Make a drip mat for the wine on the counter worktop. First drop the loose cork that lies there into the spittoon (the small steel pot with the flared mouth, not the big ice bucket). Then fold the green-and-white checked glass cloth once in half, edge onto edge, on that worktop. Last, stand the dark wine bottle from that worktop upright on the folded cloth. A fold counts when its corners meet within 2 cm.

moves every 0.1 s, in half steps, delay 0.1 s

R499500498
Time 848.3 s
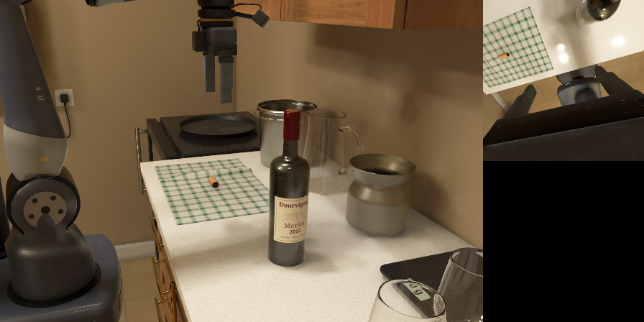C519 R488541464500600500531500405110e413488426

R499504504500496500500
R497512516500488500495
R495522529500480500500
R493530538500472500496
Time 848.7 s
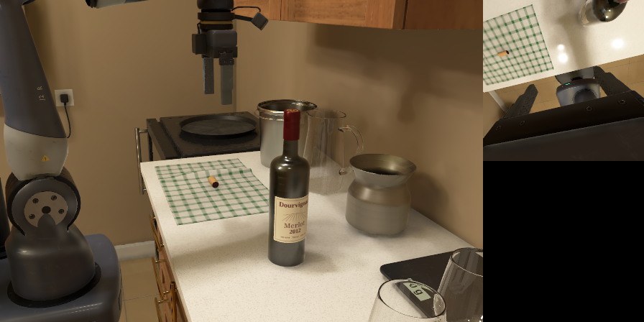C519 R487544468501600500539500408105e414488426

R493538544500466500500
R493540549500466500496
R491540551502466499500
R491540551502464499496
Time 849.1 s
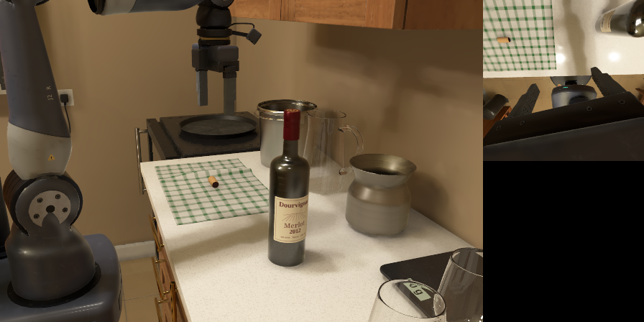C519 R486553478501600500561499421097e417488429

R491542551501464502500
R491542551501464502496
R492542553502464499500
R492542553502466499495
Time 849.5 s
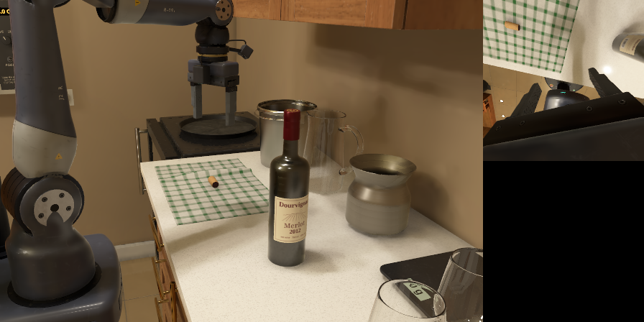C519 R484561488500600500578500438089e421488433

R492544553500466500500
R491546556500464500496
R491544556502464499500
R491544556502464499495
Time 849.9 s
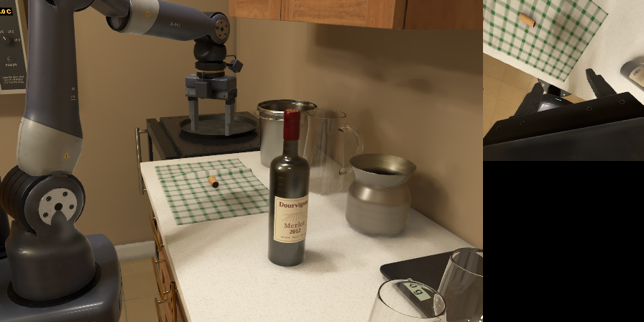C519 R482572502500600500593500464080e428490442

R491544556500466500500
R491546557500466500496
R489548558503464501500
R489548558503464501495
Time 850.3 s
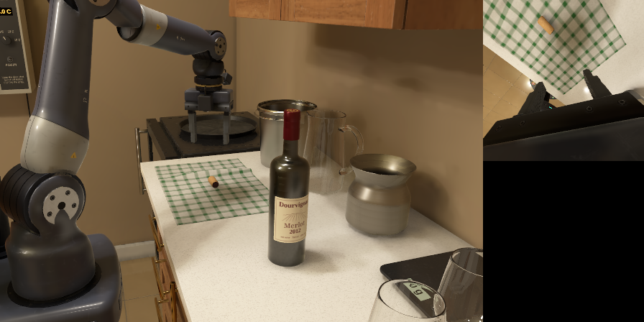C519 R480582515500600500599500490071e433494452

R490548560500464500500
R490548560500466500496
R492548559502466499500
R491546556502468499500
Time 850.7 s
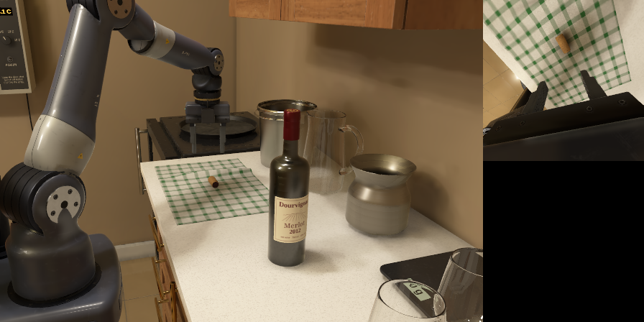C519 R478593529500600500599500516062e437500464

R491536545502474499500
R495526531502482499500
R497514516500490500500
R497504505500496500497
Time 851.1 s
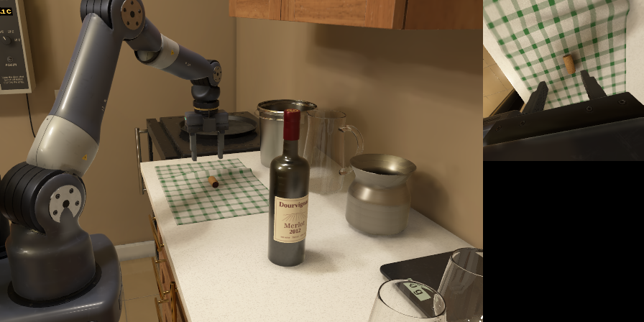C519 R477599536500600500595500530062e439503470

hold
hold
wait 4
R501498496
hold
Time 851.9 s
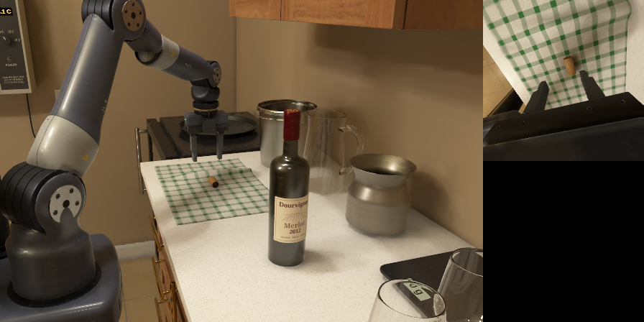C519 R477599537500600500595500531059e439504471

hold
R499500498500500500497
R506512498
R512526498
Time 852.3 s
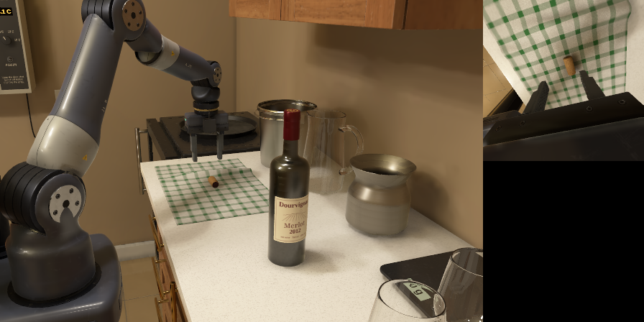C519 R477600536500600500595500531056e439504471

R516542499501500502494
R516552499501500502491
R513550500
R506542500
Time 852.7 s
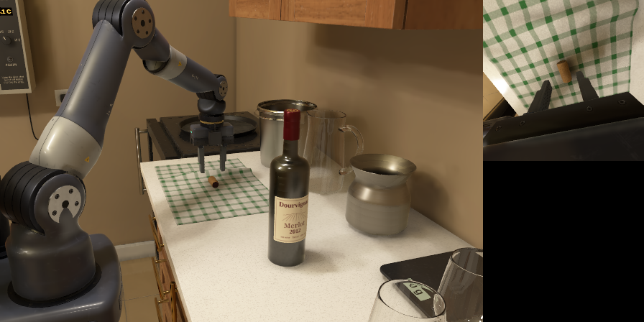C519 R481610537499600500595501531047e443509475

R503534497
R501526497
R499512496
R499504498501500497497
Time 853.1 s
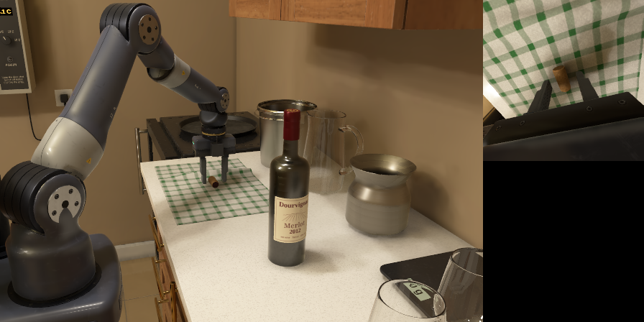C519 R481616537499600500595501531047e445511477

R499498498501500497497
R499498498500500500469
R499498498
hold
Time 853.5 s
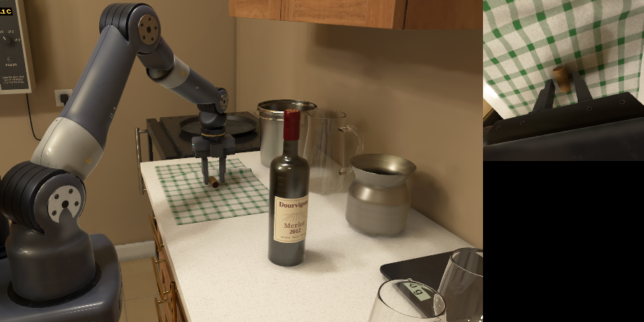C519 R481616537500600500595500531026e445511477

hold
hold
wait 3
R503476497503504497500
R510452493506508492500
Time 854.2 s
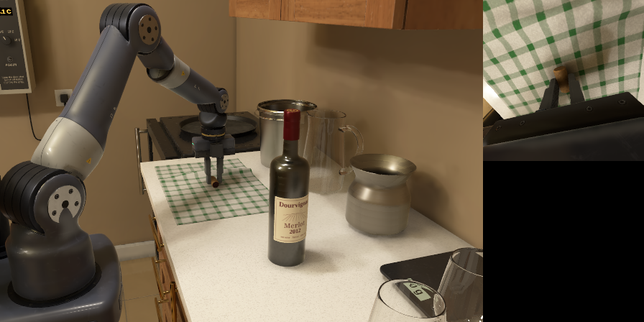C519 R481615537501600501596499530020e444510476

R524432482511516488500
R537424471514522485500
R549428463515526482500
R557440454513528483500
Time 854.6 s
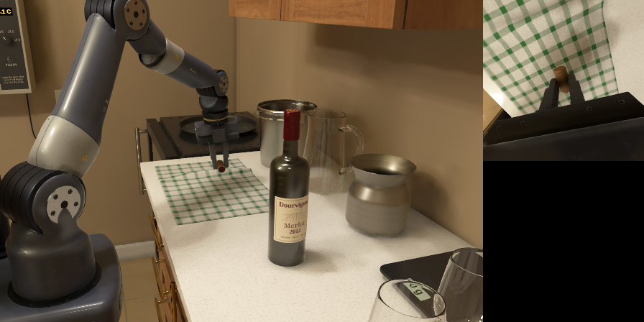C519 R489600532512599510598486514020e440501465

R562454451512530484500
R567460447512532484500
R568464444512530486500
R568462444512530484500
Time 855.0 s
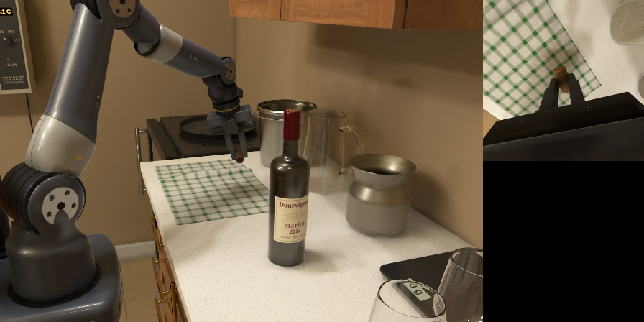C519 R503591521526596514596475490020e439497456

R566462445512532484500
R566462445512530484500
R568462442512530484500
R568462442512530484500
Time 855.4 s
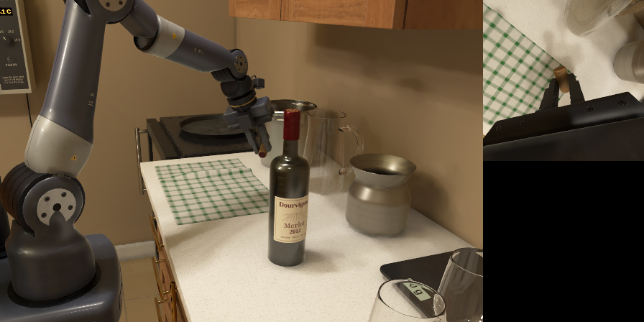C519 R518583509540590515588466466020e438494449

R568460442511532482500
R566462443511530482500
R568460442511530482500
R569460442511530482500
